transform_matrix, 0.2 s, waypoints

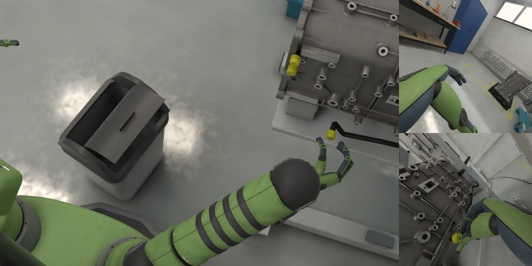R 553 -567 733, 98 7 -21, 7 -100 0, 43, tips 15 12 146, 23 70 144, 6 70 143. L 571 404 806, 79 -39 -47, -43 -90 2, 118, tips 15 27 141, 23 -110 144, 6 -110 144. Camera -130 -413 2358, 35 11 -93, 31 -95 0
right matrix: 0.209 0.067 0.976 0.553 0.014 -0.998 0.065 -0.567 0.978 0.000 -0.210 0.733; gripper: 0.043; thumb: 0.015 0.012 0.146; index: 0.023 0.070 0.144; middle: 0.006 0.070 0.143
left matrix: 0.435 -0.432 0.790 0.571 -0.192 -0.902 -0.387 0.404 0.880 0.017 -0.475 0.806; gripper: 0.118; thumb: 0.015 0.027 0.141; index: 0.023 -0.110 0.144; middle: 0.006 -0.110 0.144

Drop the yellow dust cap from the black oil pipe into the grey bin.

right matrix: 0.211 0.061 0.975 0.571 0.005 -0.998 0.062 -0.567 0.977 -0.008 -0.211 0.730; gripper: 0.042; thumb: 0.015 0.011 0.146; index: 0.024 0.070 0.144; middle: 0.006 0.069 0.144
left matrix: 0.434 -0.432 0.791 0.571 -0.192 -0.902 -0.387 0.404 0.880 0.016 -0.474 0.805
